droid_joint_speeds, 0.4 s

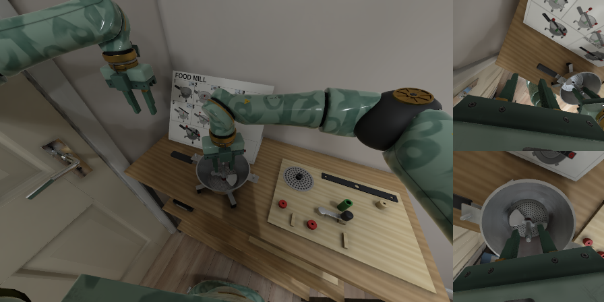R joints 102 0 -100 83 -113 97 34, 447 64 101, -1 0 -100, 32 -95 0, 38. L joints 116 51 -95 89 144 -123 80, 520 315 247, 0 -1 -100, 0 -100 1, 42. Torso joints 317. Base. Camera 153 12 493, 68 10 -73, 14 -99 0

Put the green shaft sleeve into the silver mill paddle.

[0.17, 0.07, 0.07, 0.08, 0.10, 0.13, -0.06, 0.60, 0.00, 0.00, 0.00, 0.00, 0.00, 0.00, 0.00, 0.62, 0.000, 0.000, 0.000, 0.000]
